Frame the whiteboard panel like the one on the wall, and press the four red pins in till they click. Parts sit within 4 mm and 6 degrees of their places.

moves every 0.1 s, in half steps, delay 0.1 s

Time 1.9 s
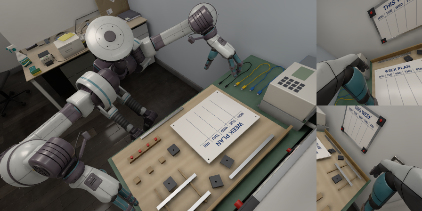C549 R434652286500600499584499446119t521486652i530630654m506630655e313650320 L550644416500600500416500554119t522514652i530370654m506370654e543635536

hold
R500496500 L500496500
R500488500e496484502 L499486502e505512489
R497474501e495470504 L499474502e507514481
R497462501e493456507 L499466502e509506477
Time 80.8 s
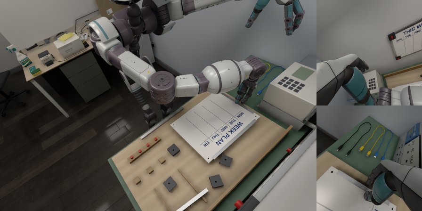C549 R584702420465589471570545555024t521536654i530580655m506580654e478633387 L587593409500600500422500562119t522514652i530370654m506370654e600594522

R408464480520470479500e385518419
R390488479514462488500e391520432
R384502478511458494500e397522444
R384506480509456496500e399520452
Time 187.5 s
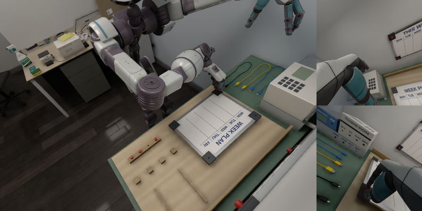C549 R558698445505600496561494421001t523543653i525573655m509556578e467628377 L587593409500600500422500562119t522514652i530370654m506370654e600594522

R500508500
R500508500
hold
hold
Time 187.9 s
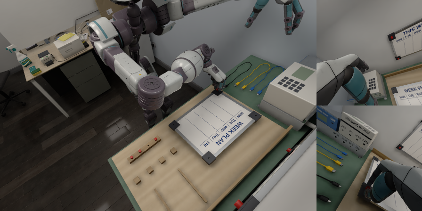C549 R558699446506600496561494421001t523543653i525573655m509556578e467629378 L587593410500600500422500562119t522514652i530370654m506370654e600593522

R500500498
R500496498
R500498498
R498502500
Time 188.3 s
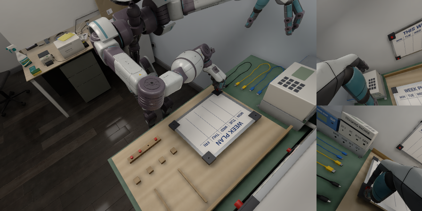C549 R558699445505600497561494421001t523543653i525573655m509556578e467629377 L587593409500600500422500562119t522514652i530370654m506370654e600594522

R498506500
R498508500
R500508500
hold
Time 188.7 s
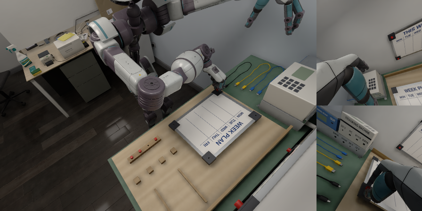C549 R558699445506600496561494421001t523543653i525573655m509556578e467629377 L587593410500600500422500562119t522514652i530370654m506370654e600593522

hold
R500500500
R500496500
R500498502
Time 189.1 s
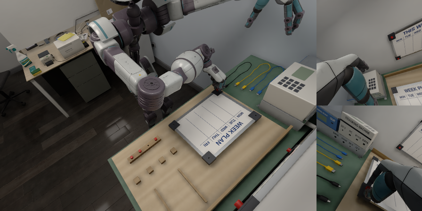C549 R558699445506600497561494421001t524543653i525573655m509556578e467629377 L587593409500600500422500562119t522514652i530370654m506370654e600594522

R500502502
R498506502e504496503
R498508502t502520493
hold
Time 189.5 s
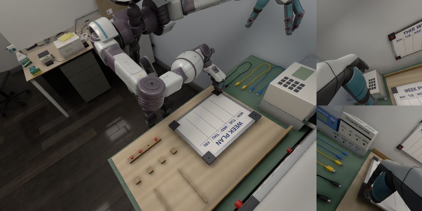C549 R558699446506600496561494421001t524543653i525573655m509556578e467629377 L587593409500600500422500562119t522514652i530370654m506370654e600593522

R500508500
hold
hold
R500500498
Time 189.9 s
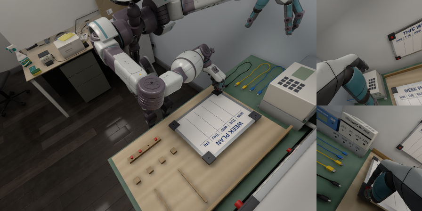C549 R558699446506600496561494421001t523543653i525573655m509556578e467629377 L587593409500600500422500562119t522514652i530370654m506370654e600593522

R502496498
R505498497
R505502497
R502506498
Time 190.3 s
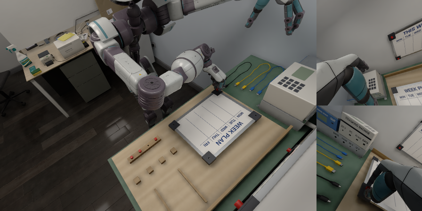C549 R558699445505600496561494421001t523543653i525573655m509556578e467629377 L587593409500600500422500562119t522514652i530370654m506370654e600594522

R500508500
hold
hold
hold
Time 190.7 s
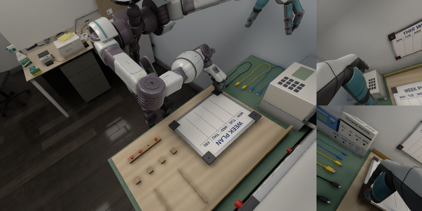C549 R559699445506600496561494421001t523543653i525573655m509556578e467629378 L587593410500600500422500562119t522514652i530370654m506370654e600593522

R498500500
R498496500
hold
R500502500
R498508500
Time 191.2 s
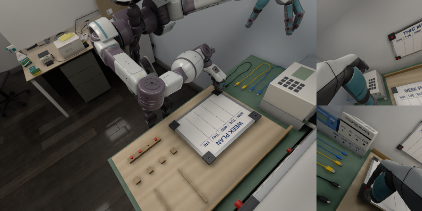C549 R559699445505600497561494421001t523543653i525573655m509556578e467629377 L587593409500600500422500562119t522514652i530370654m506370654e600594522

R498508500
hold
R500508500
hold
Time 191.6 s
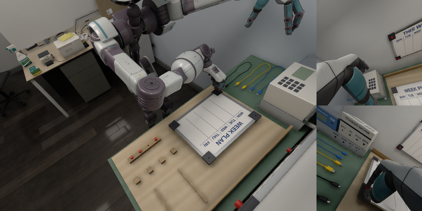C549 R558699445506600496561494421001t523543653i525573655m509556578e467629377 L587593410500600500422500562119t522514652i530370654m506370654e600593522

hold
R498500500
R498496500
R498498500
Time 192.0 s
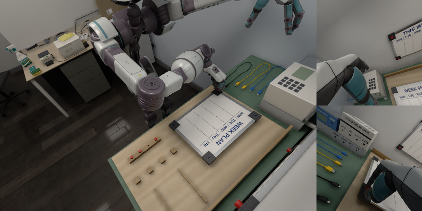C549 R558699445506600496561494421001t523543653i525573655m509556578e467629377 L587593410500600500422500562119t522514652i530370654m506370654e600594522

R498500502
R498506502e502496502
R498508502
R500506500
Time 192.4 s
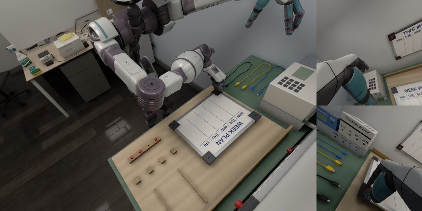C549 R558699445505600497561494421001t523543653i525573655m509556578e467629377 L587593409500600500422500562119t522514652i530370654m506370654e600593522

hold
hold
Rt501519493i503478491
hold
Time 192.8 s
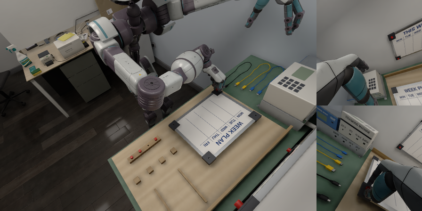C549 R558700445505600497561494421001t523543653i525573655m509556578e467629377 L587593409500600500422500562119t522514652i530370654m506370654e600593522

R500506500
R500510500
R500514500
R500516500
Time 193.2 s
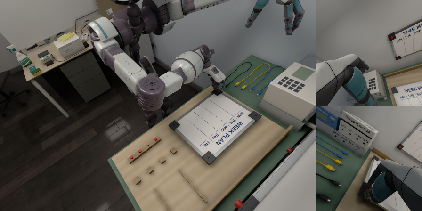C549 R558701445506600496561494421001t522542653i525572655m509556578e467630377 L587593410500600500422500562119t522514652i530370654m506370654e600593522

hold
hold
hold
R500504500t502515496i502484495
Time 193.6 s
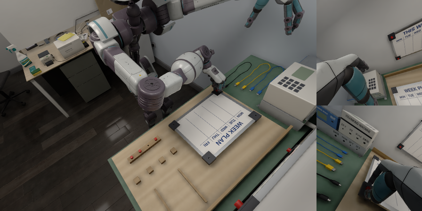C549 R558701445506600496561494421001t522542653i525572655m509556578e467630378 L587593410500600500422500562119t522514652i530370654m506370654e600593523

R500498500t501505499i501495499
R500486500t500499500i500501500
R498472498
R488450488i500500499e488466486
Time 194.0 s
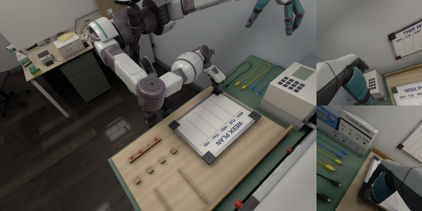C549 R558700445505600497561494421004t522540653i525573655m509556578e467630377 L587593409500600500422500562119t522514652i530370654m506370654e600593522

R475442471t500499500i500502500m500500502e470458474
R451462446t500495500i499507500m500499506e439468458
R433488422502500502500t499495500i498507500m500499505e410482446
R423506412m500499508e395492443
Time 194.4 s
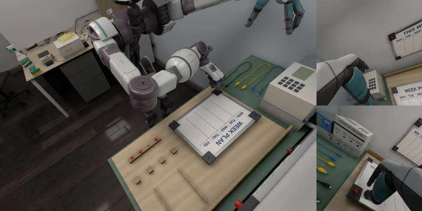C549 R551691437505600496561493421007t522538653i525577655m509555582e460623372 L587593410500600500422501562119t522514652i530370654m506370654e600593522

R423506410m500501505e390490449
R422504416m500502505e385488454
R420504420m500500503e382488459
R415504421502502502500m500500503e380490467
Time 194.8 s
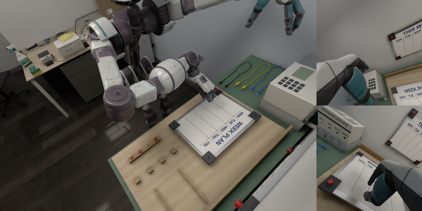C549 R535692419505600496561494421011t522536653i523580655m509556588e437621361 L587593409500600500422500563119t522514652i530370654m506370654e600593522

R415506423e375490472
R413504422m500500502e372490480
R412506426e368490485
R408506429502500502500m500499502e367492495
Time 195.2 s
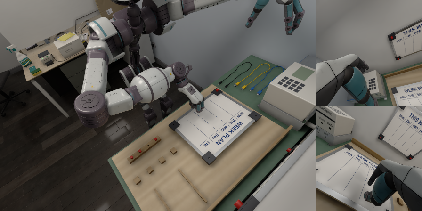C549 R520693404504600497561495421011t522536653i523580655m509555591e411619355 L587593409500600500422500563119t522514652i530370654m506370654e600593523

R407502433e365488503
R404504437e364490511
R403506441e364494519
R401504443500500502500e363492527
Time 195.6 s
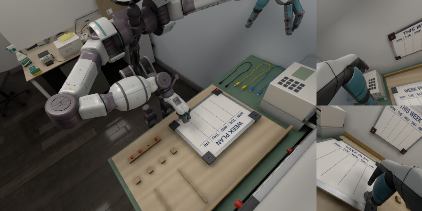C549 R498694388503600497561496421011t522536653i523580655m509554593e382617355 L587593409500600500422500562119t522514652i530370654m506370654e600594522

R401504444e363496537
R398504446502500502500e367494546
R398504450e368494554
R397506452e370500563
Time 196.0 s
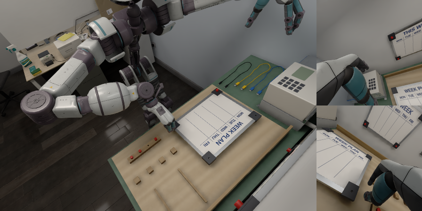C549 R479695377501600497561497421011t522536653i523580655m509554593e353616362 L587593409500600500422500563119t522514652i530370654m506370654e600593522

R401504455e381502569
R417504464
R442502473
R468502484
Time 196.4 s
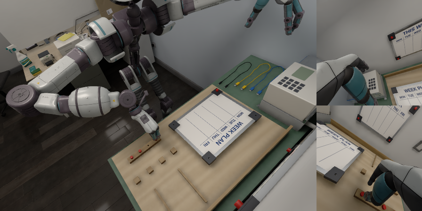C549 R457696367501600497561497421011t522536653i523580655m509554593e329616376 L587593410500600500422500563119t522514652i530370654m506370654e600594522

R487502491
hold
R500500500
hold
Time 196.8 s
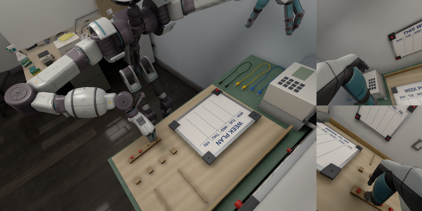C549 R455696365500600497561497421011t522536653i523580655m509554593e323616379 L587593409500600500422500562119t522514652i530370654m506370654e600594522

hold
R509514506
R516530511
R520542514
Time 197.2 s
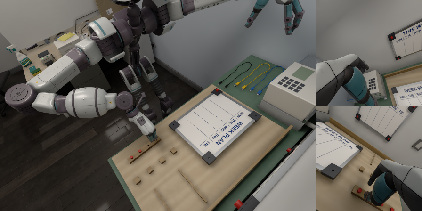C549 R456698366500600497561497421011t522536653i523580655m509554593e324616379 L587593410500600500422500562119t522514652i530370654m506370654e600593522

R516546511
R509540506
R502530502
R500516502500500500500
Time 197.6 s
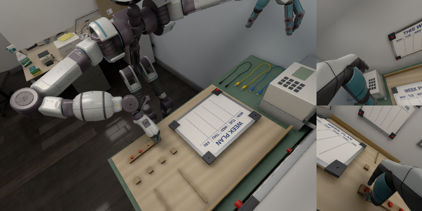C549 R459707368500600497561497421011t522536653i523580655m509554593e330619375 L587593409500600500422500562119t522514652i530370654m506370654e600594522

hold
R500500500e502494498
hold
hold
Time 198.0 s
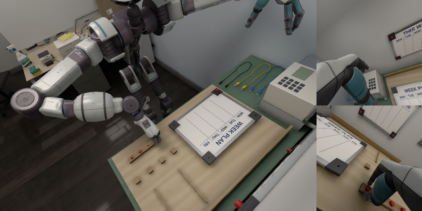C549 R459708368500600497561498421011t522536653i523580655m509554593e331620374 L587593409500600500422500562119t522514652i530370654m506370654e600594522

Rt500501500
Rt500504500i501496500
hold
Rt500504500
Rt500504500i500496500
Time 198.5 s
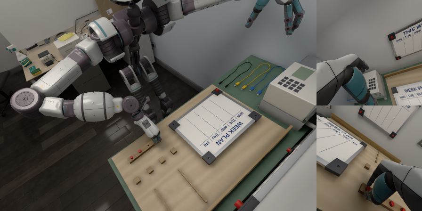C549 R459708368500600497561498421006t522539653i524577655m509554593e331619374 L587593409500600500422500562119t522514652i530370654m506370654e600594522

hold
Rt500504500i500496500
Rt500503499i500497499
Rt501511496i502490496m500500497
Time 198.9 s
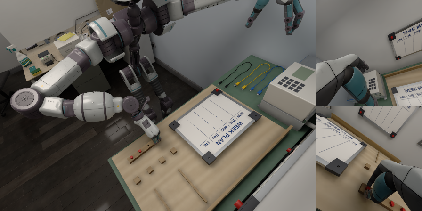C549 R459708368500600497561498421002t522542653i524575655m509554593e331619374 L587593409500600500422500562119t522514652i530370654m506370654e600594522

Rt502518493i503482493m500499496
Rt501519493i503481493
Rm500500496
Rm500500496
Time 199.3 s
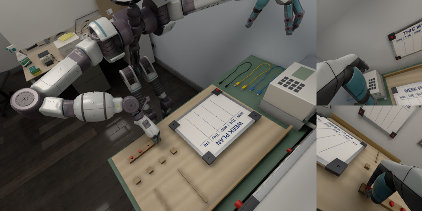C549 R459708368500600497561498421000t522544652i524574654m509554589e331619374 L587593409500600500422500562119t522514652i530370654m506370654e600594522

Rt502517494m500500496
Rm500500496
R500498500
R500486500m500500496
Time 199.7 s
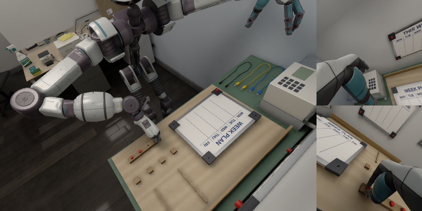C549 R459708368500600497561498421000t521544652i524574654m509554584e331619374 L587593409500600500422500562119t522514652i530370654m506370654e600594522

R500470500
R500452500m500501497
R504438501500498500500
R522434514500490500500
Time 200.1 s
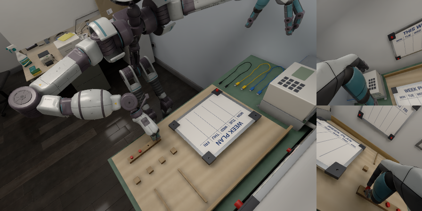C549 R458701368500600497561497421000t521544652i524574654m509555580e329618375 L587593409500600500422500562119t522514652i530370654m506370654e600594522

R543442531500480500500m500501499e526478482
R565466545498470500500e551478467
R580488552498464498500
R585498557498462498500
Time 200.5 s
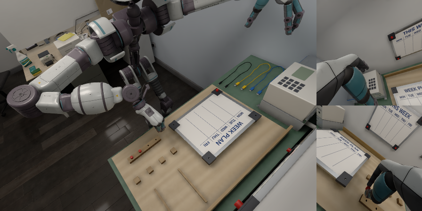C549 R466691374501600496571497429001t521544652i524574654m509556579e334614372 L587593410500600500422500562119t522514652i530370654m506370654e600593522

R579500554498464498500
R561500542499470496500e560494473
R543500531501480496500e540492481
R523500517500488498500e518502491
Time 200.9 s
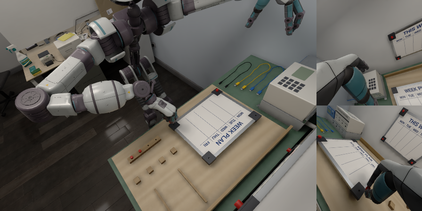C549 R483691386503600495587495451001t521544652i524574654m509556579e348613364 L587594409500600500422500562119t522514652i530370654m506370654e600594522

R511500508e507500495
hold
hold
R500498500500500498500
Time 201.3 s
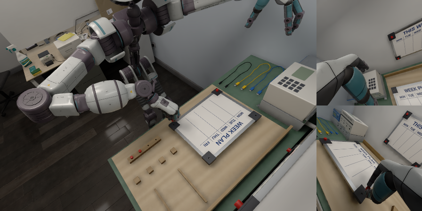C549 R485691387503600495589495454001t521544652i524574654m509556579e352613363 L587593409500600500422500562119t522514652i530370654m506370654e600594522

hold
R500504500
R500522500
R500542500502500498500
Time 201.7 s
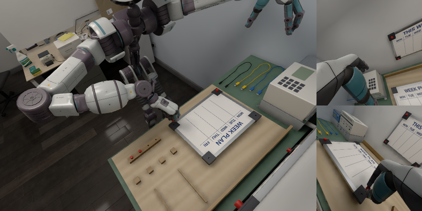C549 R485692387504600495589494454001t521544652i524574654m509556579e351613363 L587593410500600500422500562119t522514652i530370654m506370654e600594522

R500544498
R500532498
R500520500
R500512502
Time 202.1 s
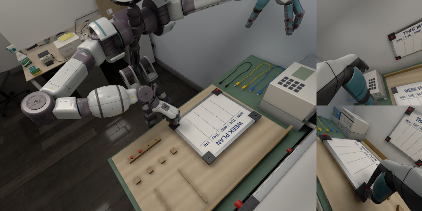C549 R486699387505600497589494454001t521544652i524574654m509556579e352617363 L587593409500600500422500562119t522514652i530370654m506370654e600594522

R500506500
hold
hold
R502504500
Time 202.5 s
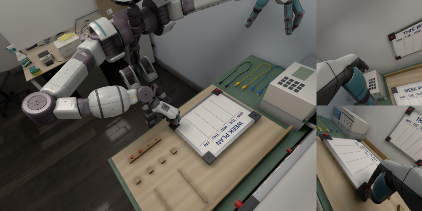C549 R486700387505600496589494454001t521544652i524574654m509556579e352618363 L587593410500600500422500562119t522514652i530370654m506370654e600594522

hold
R504506501
R504508501
R502512500
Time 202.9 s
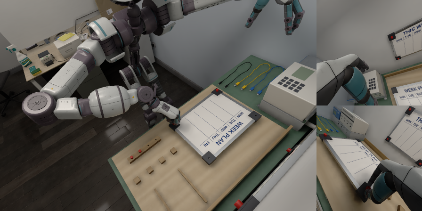C549 R486700387505600496589494454001t521544652i524574654m509556579e352618363 L587593410500600500422500562119t522514652i530370654m506370654e600594522

R500516500
R500518500
R500522500
hold
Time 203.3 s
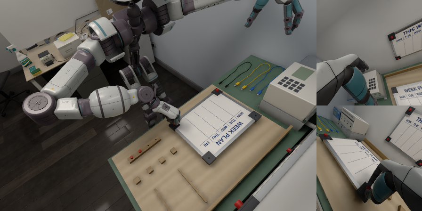C549 R486700388506600496589493454000t521544652i524574654m509556579e353619363 L587593410500600500422500562119t522514652i530370654m506370654e600594522

R500514498
hold
hold
R498504498t502509498i502492498
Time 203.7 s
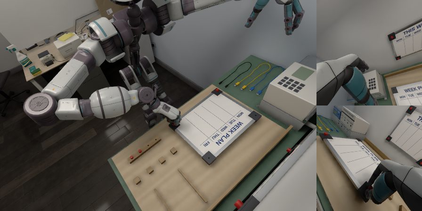C549 R486702388505600496589494454000t520545651i524573654m509556579e353619362 L587593410500600500422500562119t522514652i530370654m506370654e600594522

R498498498t500499500i500499500
R500488498i500501500e500486500
R498474498
R489452492500502500500t500500499
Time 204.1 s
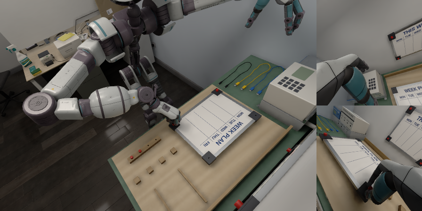C549 R486700387505600496589494454002t520542652i524574654m509556579e353618363 L587593409500600500422500563119t522514652i530370654m506370654e600594522

R474444485500506502500t500499500i500501500
R450460464500512502500t500498500i499502500
R427490447500518502500e417492541
R412510438502520502500m500500501e407500551
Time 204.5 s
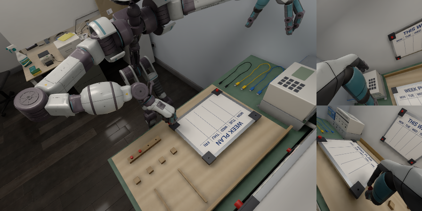C549 R479691382504600496586495449004t520541652i524576654m509556579e345614366 L587593410500600500422500562119t522514652i530370654m506370654e600593522

R410510436502520502500t501497501i500502500m500501504e410504556
R410510436502520502500t501496501i500503500m500499508e415506559
R412508438502520502500m500496507
R414508437500522502500t501497501m500499507
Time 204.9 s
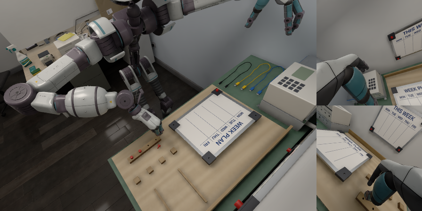C549 R460694369502600497578496437008t521538653i524579654m509555585e326615378 L587593409500600500422500563119t522514652i530370654m506370654e600594522

R412508437500522502500m500500506
R412510438502520502500i499501501
R416508439502520502500
R434506453500516502500m500500502
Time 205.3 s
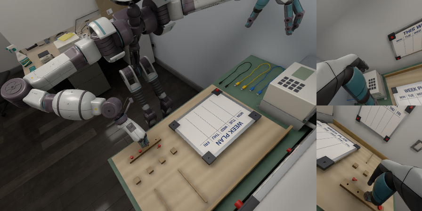C549 R442695355501600498567498426011t521536653i523580655m509554591e311616391 L587593409500600500422500563119t522514652i530370654m506370654e600593522

R451504466500512502500
R475504481
R490502490
hold
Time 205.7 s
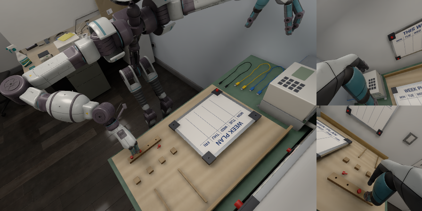C549 R433696349500600498562498421011t521536653i523581655m509554593e305617397 L587593410500600500422500562119t522514652i530370654m506370654e600593522

R500500500500502500500
hold
R500500500
R502502500
R507514505
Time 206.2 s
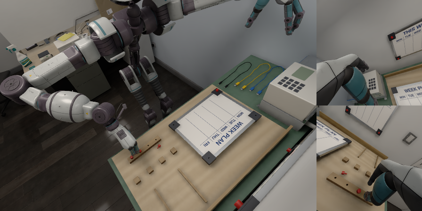C549 R433696349500600498561498421011t521536653i523581655m509554593e305617398 L587593409500600500422500562119t522514652i530370654m506370654e600593522

R514530511
R518544514
R514548511
R507542505
